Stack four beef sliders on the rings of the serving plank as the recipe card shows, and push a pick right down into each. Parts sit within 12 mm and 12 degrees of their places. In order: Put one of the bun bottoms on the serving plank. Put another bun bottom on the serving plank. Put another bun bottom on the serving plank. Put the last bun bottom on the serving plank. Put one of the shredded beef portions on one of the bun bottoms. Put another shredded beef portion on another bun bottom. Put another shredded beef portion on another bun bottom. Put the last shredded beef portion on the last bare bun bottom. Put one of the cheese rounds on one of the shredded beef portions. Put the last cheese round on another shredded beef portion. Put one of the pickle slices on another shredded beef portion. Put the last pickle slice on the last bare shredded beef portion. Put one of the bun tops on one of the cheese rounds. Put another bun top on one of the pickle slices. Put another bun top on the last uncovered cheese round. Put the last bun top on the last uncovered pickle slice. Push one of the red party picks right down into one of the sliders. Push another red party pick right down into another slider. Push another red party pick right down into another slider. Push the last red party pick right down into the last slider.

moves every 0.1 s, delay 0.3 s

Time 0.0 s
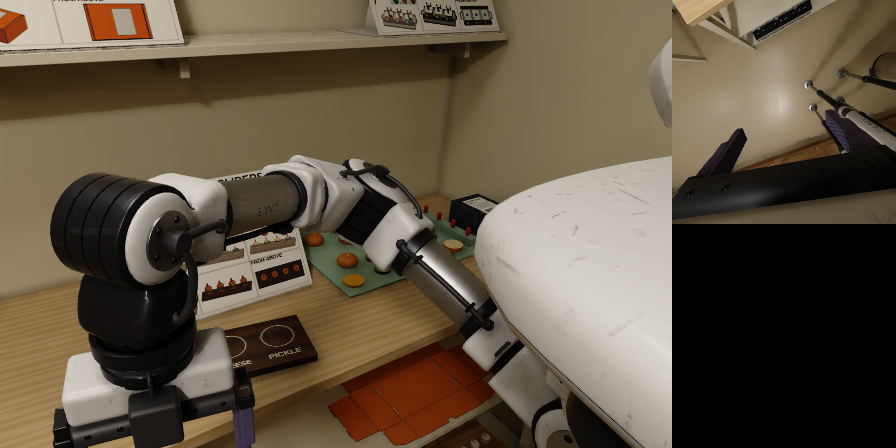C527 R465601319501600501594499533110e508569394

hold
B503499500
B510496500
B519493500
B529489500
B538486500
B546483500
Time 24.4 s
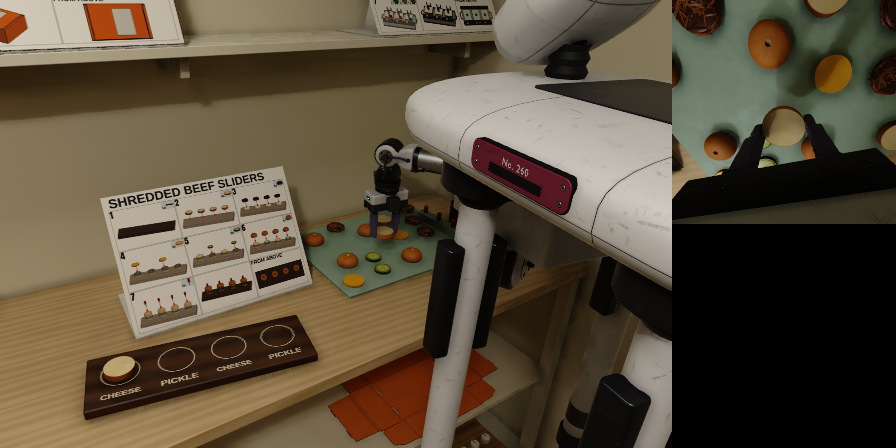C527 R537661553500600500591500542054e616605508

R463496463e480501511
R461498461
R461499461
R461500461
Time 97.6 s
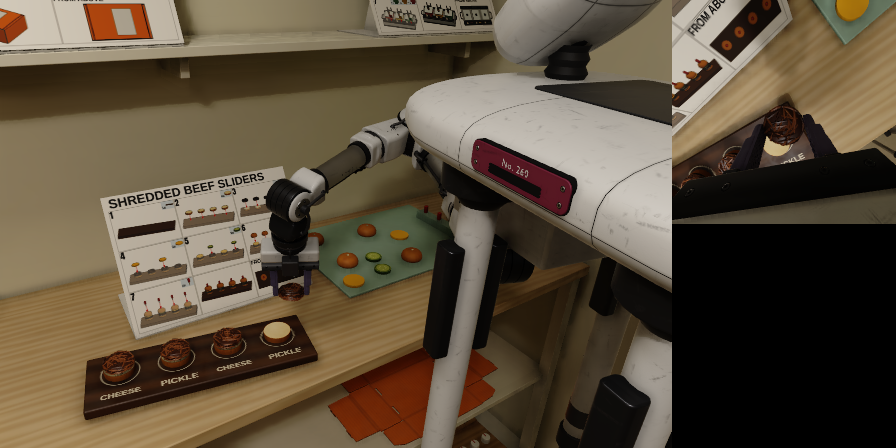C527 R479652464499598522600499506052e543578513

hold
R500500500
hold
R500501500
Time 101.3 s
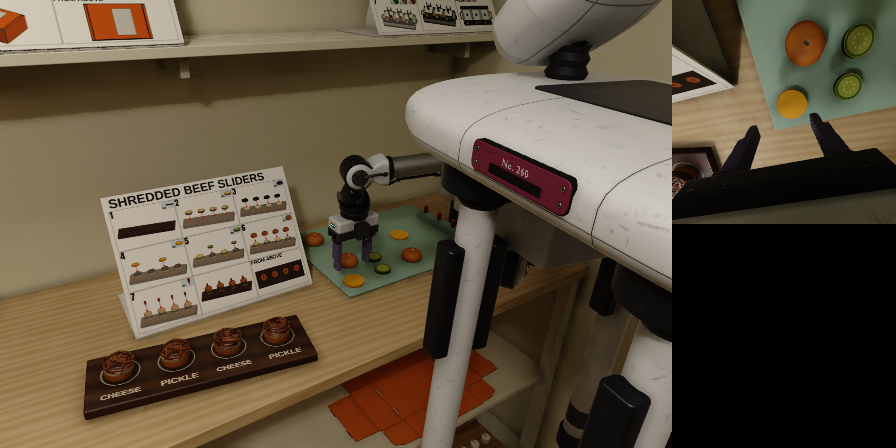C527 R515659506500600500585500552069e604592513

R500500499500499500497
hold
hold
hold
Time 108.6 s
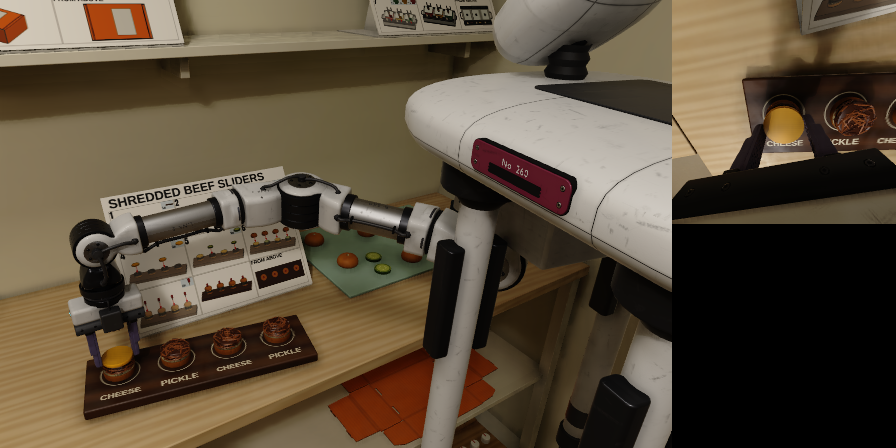C527 R404661427500600500585500553052e486599465

hold
hold
hold
hold
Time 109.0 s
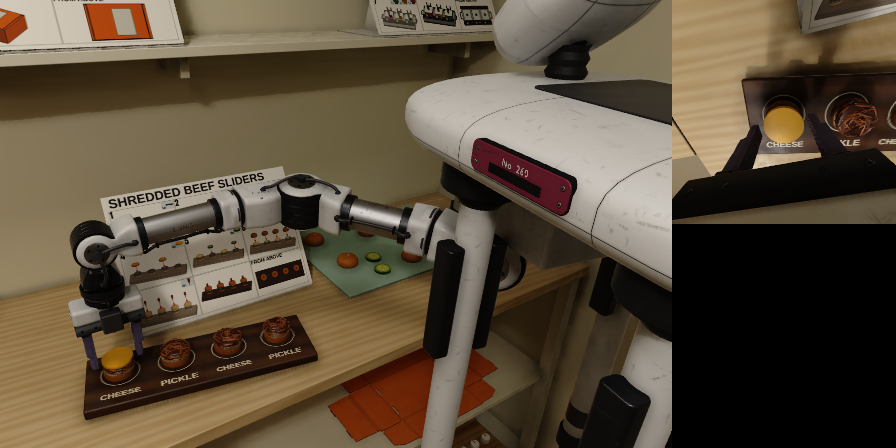C527 R404662427500600500585500553066e486599465

R501492501
R503484503
R510482509
R519484515
R530488524
R538491530
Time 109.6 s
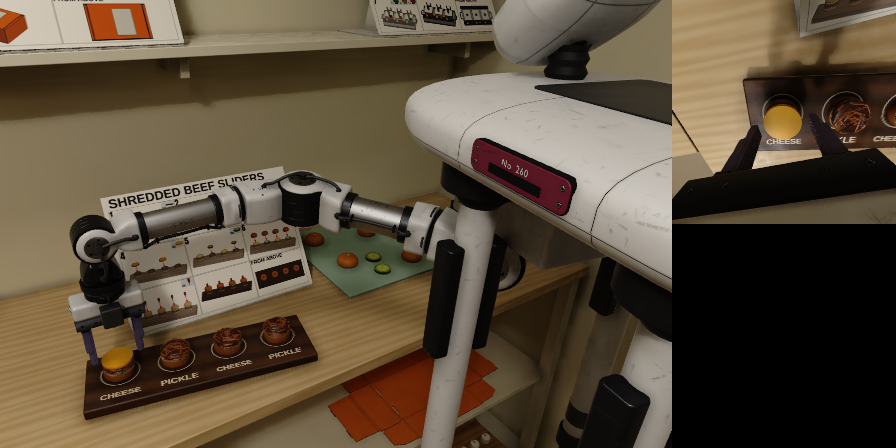C527 R404658427500600500585500553066e486597465

R542495534500501499500
R543497534500501499504
R543499535500501500500
R543500535500502500500
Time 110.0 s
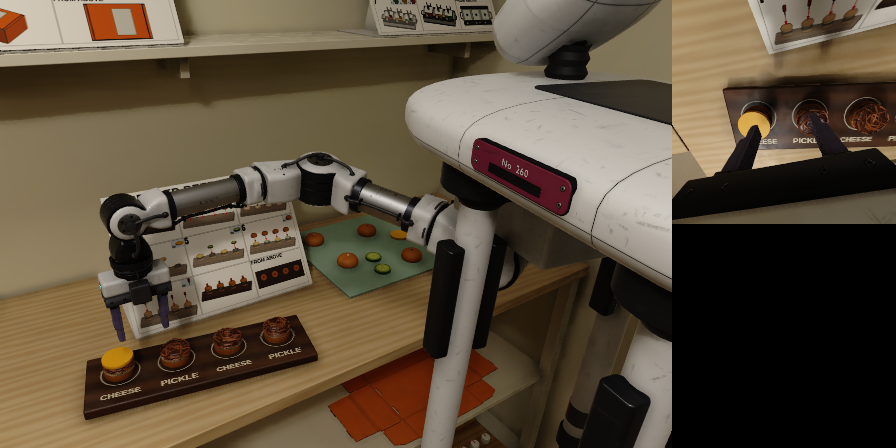C527 R416653437500600500585500553066e495592481

R543500536
R543500536499501499500
R543500536499502499500
R543501536500502499500
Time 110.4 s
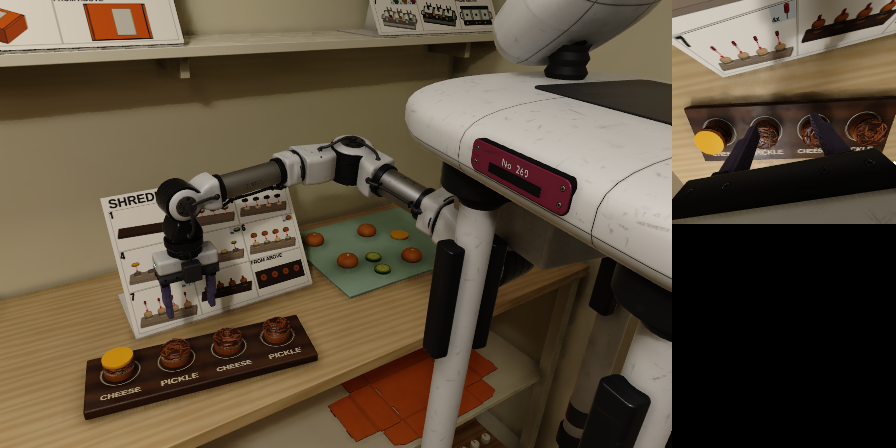C527 R437652455499600500586500550070e517588503

R542501536
R541500537500501499503
R541500537500502499500
R542500537
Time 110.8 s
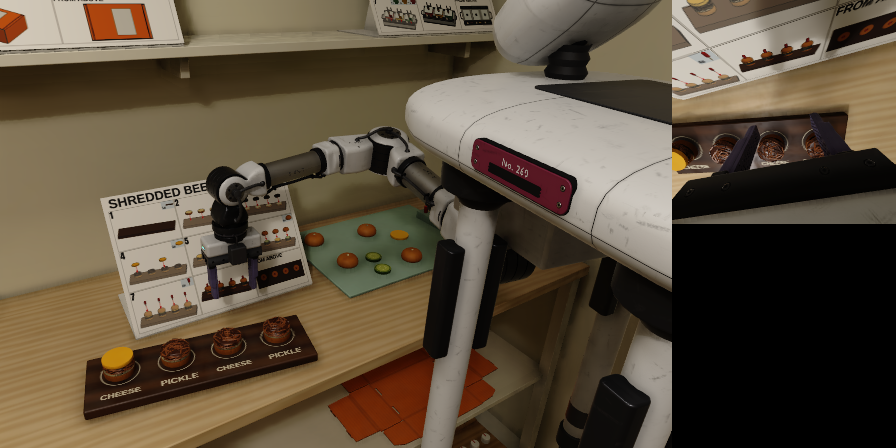C527 R453652469500600500587500549070e533588512

R542500537500501500495
R541500538500502500496
R540500538
R540500538500501499500
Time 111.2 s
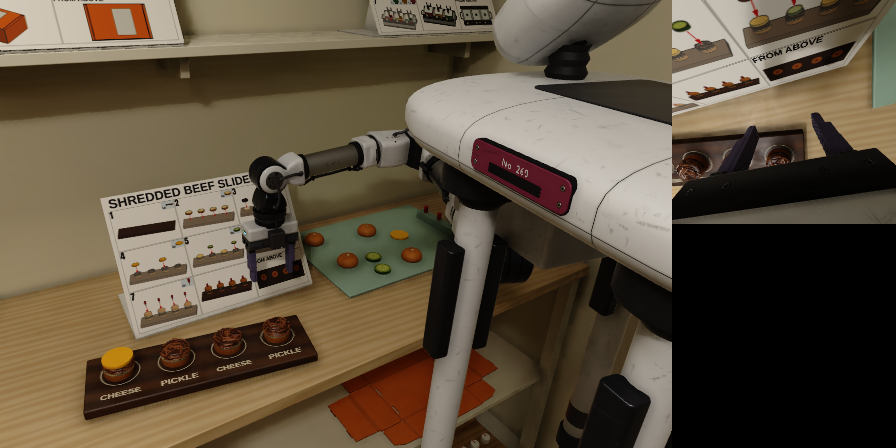C527 R471652486500600500588500547073e555587518

R540501538500502499500
R540501538
R540500539501501500500
R540499539501502500500
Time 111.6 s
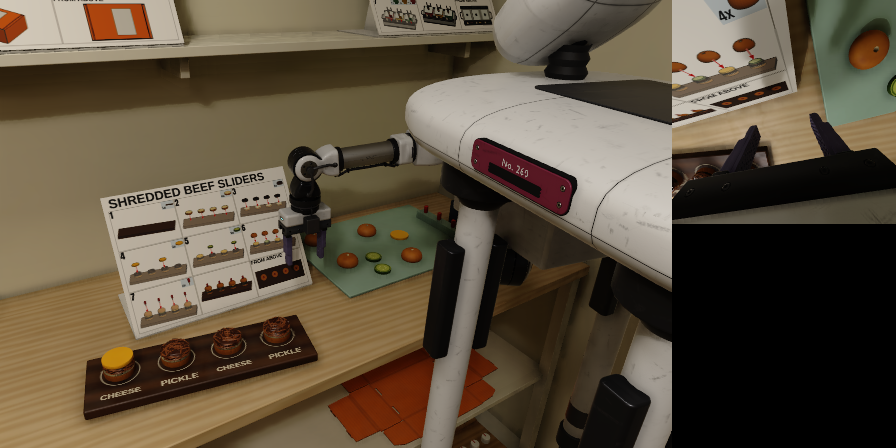C527 R488652503500600499589500545069e577588519

R540500539
R539500539500501499500
R539500539500502499500
R539500540
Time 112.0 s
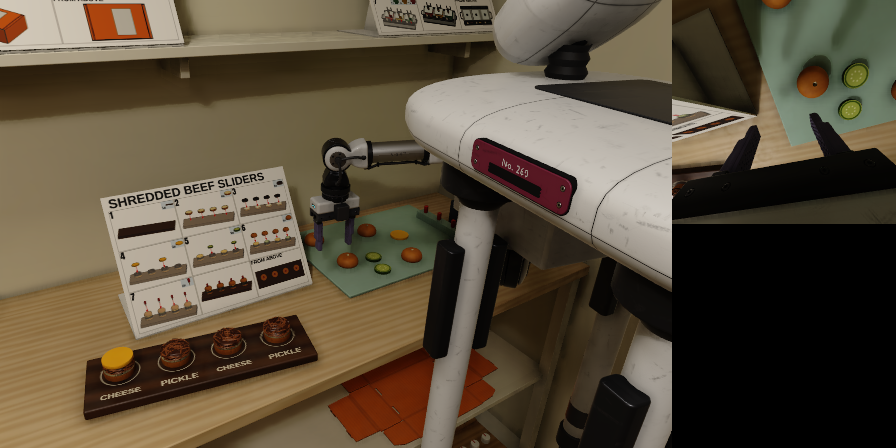C527 R505652520500600500590500543069e596590516

R539500540501501500500
R538501540501502500504
R538501540
R538502540500501499500
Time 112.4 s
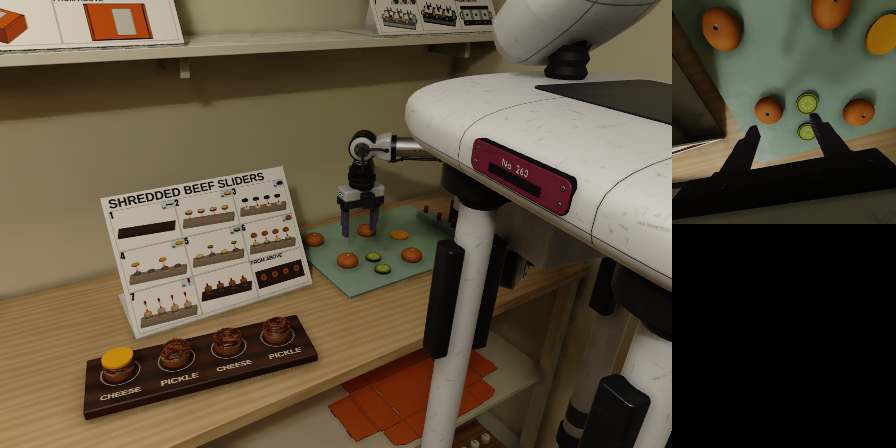C527 R522652538500600499591500541069e608591511

R536504538500501499500
R534507536501501500504
R529512531501501500497
R523515524
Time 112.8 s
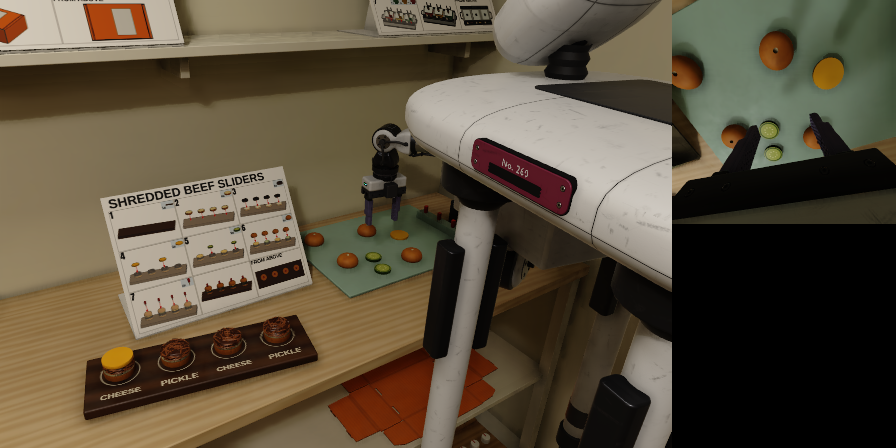C527 R538653556500600499592500540069e614593508

R514517515
R507517508
R503511504
hold
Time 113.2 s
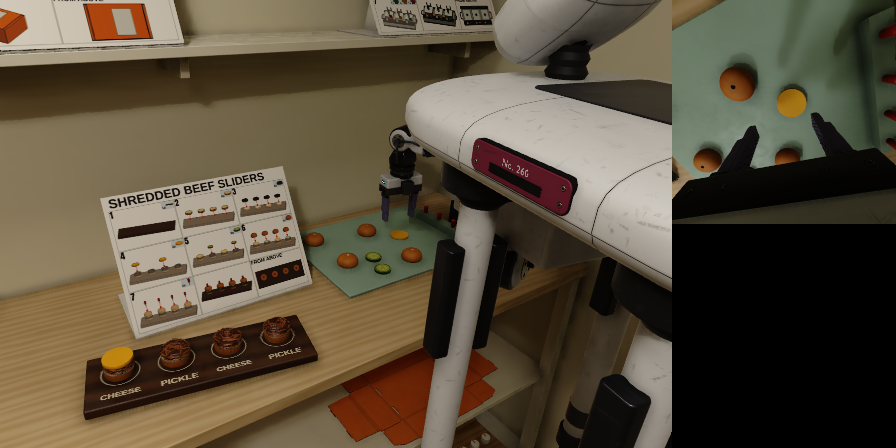C527 R551657570500600499592500538070e616597508

hold
hold
hold
R499507499
